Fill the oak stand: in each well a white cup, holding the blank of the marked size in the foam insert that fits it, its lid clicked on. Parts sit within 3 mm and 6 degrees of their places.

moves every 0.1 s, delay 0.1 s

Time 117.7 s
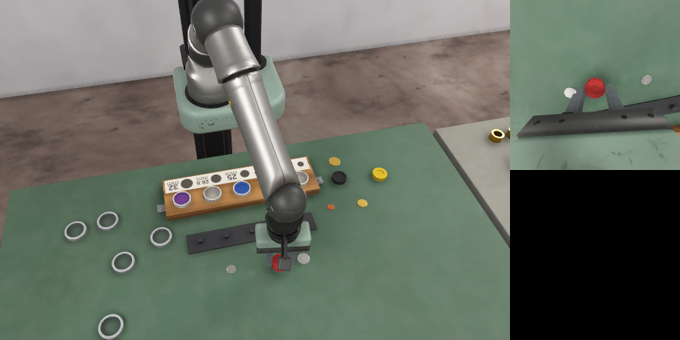C550 R516719369500600500400500493038e484610436

R508474535500491500500
R512484546500490500500
R513493552501490501500
R513498554501490500500e499479526
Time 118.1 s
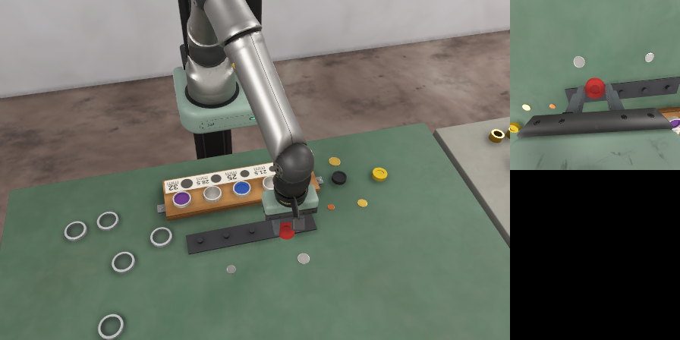C550 R521709386500600499402500479038e483599448

R514500554500490500500e499482525
R513500553500490500500
R514500553501489500500
R513501552501490500500
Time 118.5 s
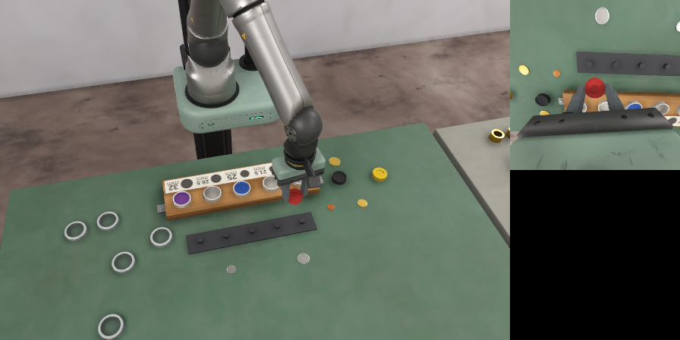C550 R527709410500600499407500464038e483590460

R511504547501491500500
R509507539501492500500
R506512523
R503515509500499500500
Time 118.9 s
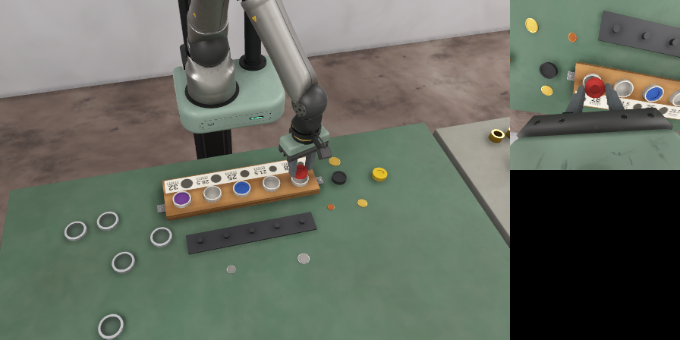C550 R531711429500600500412500452038e485586469

R501511502
hold
hold
hold
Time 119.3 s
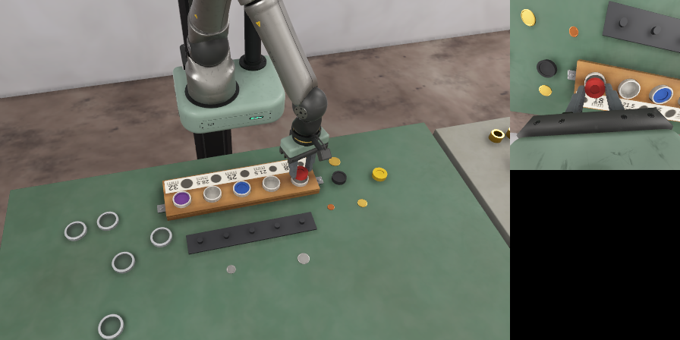C550 R531715430500600500412500452038e486587467

R500503500
R500507499
R500510499
R500510499
R500507500
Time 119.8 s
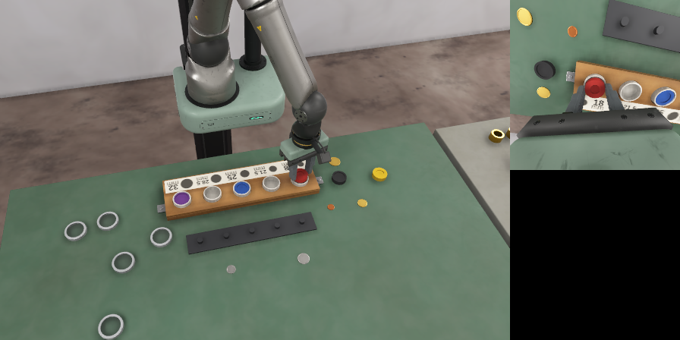C550 R532717430500600500412500452038e487588465

hold
R500501500
R500500500500500500509
R500500500
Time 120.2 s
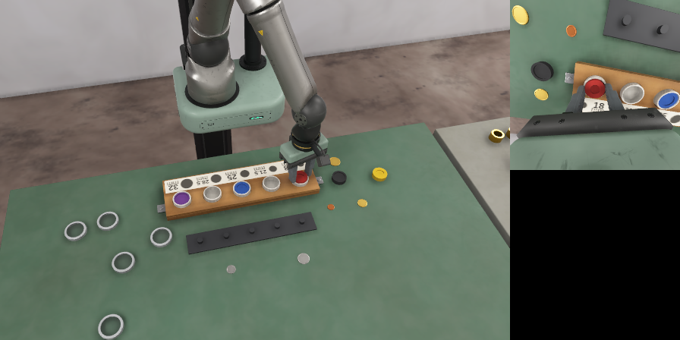C550 R532719430500600500412500452038e488589464

hold
hold
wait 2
R501491500
R504482501500499500500
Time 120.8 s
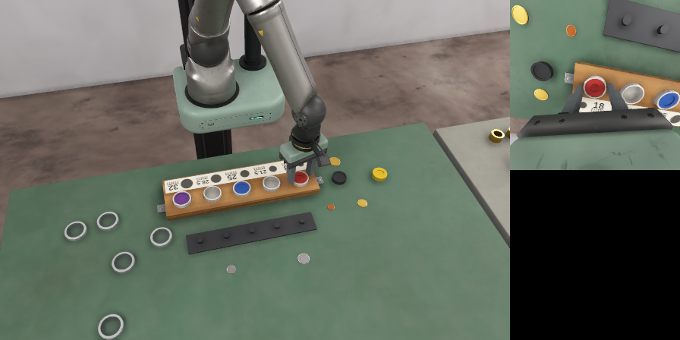C550 R531719430500600500412500452047e488589464

R516483503500493500500
R531489505500487500508
R542495507500484500500
R546500509500483500500
